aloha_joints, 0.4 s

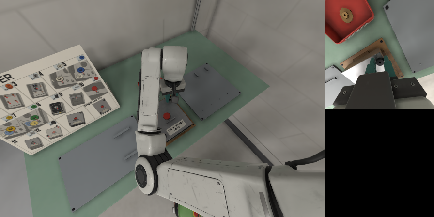R joints -57 40 76 113 -44 -116 -17, 710 -35 57, -1 0 -100, -36 -93 0, 25. Torso joints 508. Base. Head -34 64. Camera 493 160 540, 36 -25 -90, -57 -82 0
[-0.991, 0.698, 1.335, 1.965, -0.770, -2.029, -0.302, 0.27, 0.508, 0.000, 0.000, 0.000, -0.602, 1.119]

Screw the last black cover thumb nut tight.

[-0.991, 0.698, 1.334, 1.964, -0.770, -2.029, -0.301, 0.19, 0.508, 0.000, 0.000, 0.000, -0.602, 1.119]
